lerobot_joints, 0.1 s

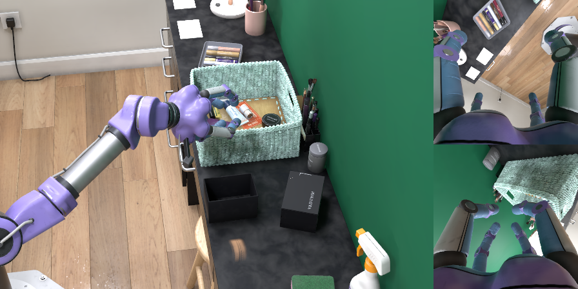R joints -7 33 119 39 -52 -59, 647 -336 219, 88 13 -45, -9 99 12, 47, tips 0 -34 179, 32 0 178, 0 32 178, -32 0 178. L joints 73 -6 38 56 -145 127, 785 180 338, 0 0 -100, -45 -89 0, 195, tips 0 110 179, 110 0 179, 0 -110 179, -110 0 179. Camera -45 -1481 1367, 37 63 -68, 86 -50 0
{"right_j1.pos": -7.3, "right_j2.pos": 32.5, "right_j3.pos": 118.6, "right_j4.pos": 38.6, "right_j5.pos": -51.7, "right_j6.pos": -58.9, "right_grip.pos": 24, "right_thumb_x.pos": 0.0, "right_thumb_y.pos": -33.8, "right_thumb_z.pos": 178.7, "right_index_x.pos": 32.3, "right_index_y.pos": -0.1, "right_index_z.pos": 178.4, "right_middle_x.pos": 0.0, "right_middle_y.pos": 32.3, "right_middle_z.pos": 178.3, "right_ring_x.pos": -32.4, "right_ring_y.pos": -0.1, "right_ring_z.pos": 178.3, "left_j1.pos": 73.0, "left_j2.pos": -6.4, "left_j3.pos": 38.4, "left_j4.pos": 55.8, "left_j5.pos": -145.2, "left_j6.pos": 126.6, "left_grip.pos": 100, "left_thumb_x.pos": 0.0, "left_thumb_y.pos": 109.8, "left_thumb_z.pos": 178.8, "left_index_x.pos": 109.9, "left_index_y.pos": 0.0, "left_index_z.pos": 178.8, "left_middle_x.pos": 0.0, "left_middle_y.pos": -109.9, "left_middle_z.pos": 178.8, "left_ring_x.pos": -109.9, "left_ring_y.pos": 0.0, "left_ring_z.pos": 178.8}

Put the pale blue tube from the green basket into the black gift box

{"right_j1.pos": 1.2, "right_j2.pos": 20.2, "right_j3.pos": 116.1, "right_j4.pos": 40.9, "right_j5.pos": -69.6, "right_j6.pos": -67.6, "right_grip.pos": 25, "right_thumb_x.pos": 0.0, "right_thumb_y.pos": -34.1, "right_thumb_z.pos": 178.9, "right_index_x.pos": 33.3, "right_index_y.pos": -0.1, "right_index_z.pos": 178.7, "right_middle_x.pos": 0.0, "right_middle_y.pos": 33.3, "right_middle_z.pos": 178.7, "right_ring_x.pos": -33.4, "right_ring_y.pos": -0.1, "right_ring_z.pos": 178.7, "left_j1.pos": 73.0, "left_j2.pos": -6.3, "left_j3.pos": 38.4, "left_j4.pos": 55.9, "left_j5.pos": -145.1, "left_j6.pos": 126.5, "left_grip.pos": 100, "left_thumb_x.pos": 0.0, "left_thumb_y.pos": 109.8, "left_thumb_z.pos": 178.8, "left_index_x.pos": 109.9, "left_index_y.pos": 0.0, "left_index_z.pos": 178.8, "left_middle_x.pos": 0.0, "left_middle_y.pos": -109.9, "left_middle_z.pos": 178.8, "left_ring_x.pos": -109.9, "left_ring_y.pos": 0.0, "left_ring_z.pos": 178.8}
